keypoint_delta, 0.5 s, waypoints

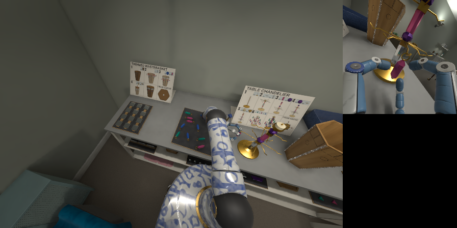R 455 699 361, 74 0 -67, -67 5 -74, 43, tips 0 -30 132, 25 15 132, -26 14 132. Base. Head 20 52. Camera 1607, 0 79 61, 100 0 0

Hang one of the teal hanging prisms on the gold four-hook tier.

R460487529502505499494511495t500500500i500500500m501500500 B500500500
